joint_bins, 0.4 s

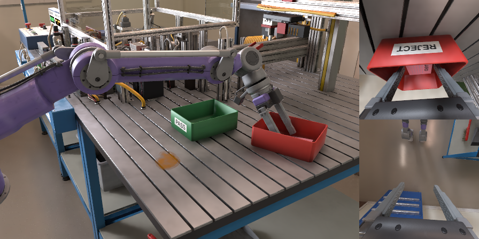R joints -32 32 44 -6 81 32, 445 87 311, 0 0 -100, 0 100 0, 80. L joints 82 66 94 41 70 -63, 171 959 25, 52 25 -81, -43 90 0, 80. Torso joints 197. Camera 727 290 451, -79 46 -41, 51 86 -1

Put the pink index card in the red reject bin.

128 128 128 128 128 128 255 129 124 122 128 129 127 255 128
